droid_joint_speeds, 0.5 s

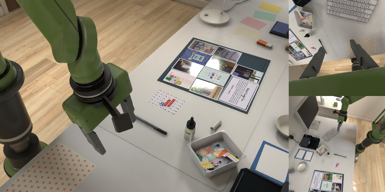R joints 4 25 105 1 56 -22, 404 21 243, 6 20 -98, -11 -97 -20, 76. Camera 649 -240 683, -41 59 -69, 83 56 0

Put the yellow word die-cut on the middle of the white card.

[-0.05, 0.41, -0.25, 0.84, -0.21, -0.25, 0.43]
